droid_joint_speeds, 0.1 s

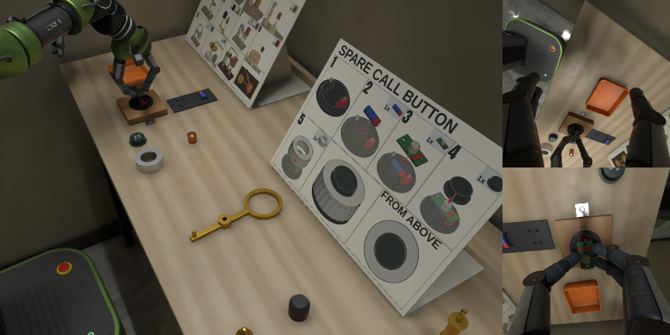R joints -38 6 81 -28 -60 -130, 476 35 66, -2 1 -100, -100 6 3, 19, tips 0 -18 145, 12 17 146, -12 18 146. L joints 1 -17 113 -15 -59 -157, 417 249 118, 0 0 -100, 94 34 0, 126, tips 0 75 145, 12 -74 147, -12 -74 147. Torso joints 790. Base. Camera 202 -907 683, 39 62 -68, 84 -54 0

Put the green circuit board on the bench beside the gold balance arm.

[0.08, -0.07, 0.12, 0.05, -0.01, -0.11, 0.97, 0.000, 0.000, 0.000, 0.000, 0.000, 0.000, 0.000, 0.000, 0.000, 0.00, 0.00, 0.00, 0.00, 0.00, 0.00, 0.00, 0.000, 0.000, 0.000, 0.000, 0.000, 0.000, 0.000, 0.000, 0.000, 0.000, 0.000, 0.000, 0.00]
